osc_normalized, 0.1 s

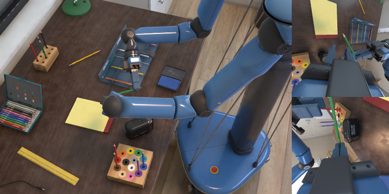R 476 -29 186, 3 87 -50, 17 -50 -85, 6. L 586 54 211, 2 -62 -79, -55 -67 51, 32. Base. Camera 564 850 1357, -8 -57 -82, -98 18 -2

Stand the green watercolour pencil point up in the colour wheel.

[0.005, -0.065, -0.058, -0.062, -0.178, 0.090, 1.00, 0.003, -0.023, 0.006, -0.042, 0.133, 0.059, 0.33, 0.000, 0.000, 0.000]
